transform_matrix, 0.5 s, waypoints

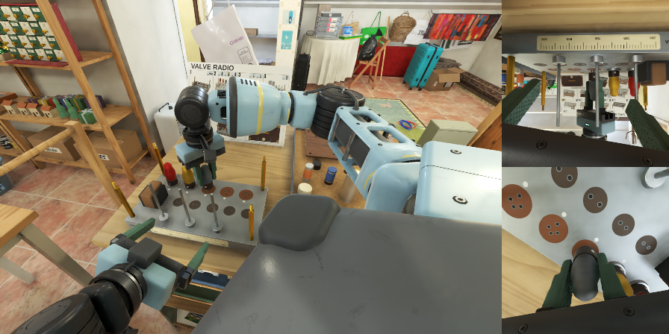R 509 -349 925, 1 0 -100, 26 97 0, 30. L 411 -169 955, 33 -83 -45, 94 26 20, 110. Base. Head -55 40. Camera 162 -70 1321, 44 -63 -64, -82 -57 0
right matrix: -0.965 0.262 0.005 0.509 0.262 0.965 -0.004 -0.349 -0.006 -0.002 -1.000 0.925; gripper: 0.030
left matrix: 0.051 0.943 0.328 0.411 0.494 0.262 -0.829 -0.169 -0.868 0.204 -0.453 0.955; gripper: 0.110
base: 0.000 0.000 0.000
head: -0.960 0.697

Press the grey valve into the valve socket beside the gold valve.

right matrix: -0.965 0.262 -0.001 0.508 0.262 0.965 -0.001 -0.348 0.001 -0.001 -1.000 0.919; gripper: 0.023
left matrix: 0.050 0.943 0.328 0.411 0.494 0.262 -0.829 -0.170 -0.868 0.204 -0.453 0.954
head: -0.958 0.697
